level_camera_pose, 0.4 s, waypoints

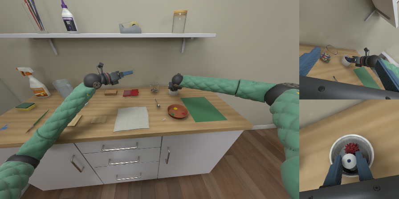R 225 445 831, 9 72 69, 99 0 -12, 27. L -157 234 644, 68 7 73, 67 -44 -59, 110. Camera 1410, 0 56 83, 100 0 0
R556611458509572569599500488027 L461558411568507573567456441110

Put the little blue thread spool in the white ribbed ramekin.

R556611458509572569599500488031
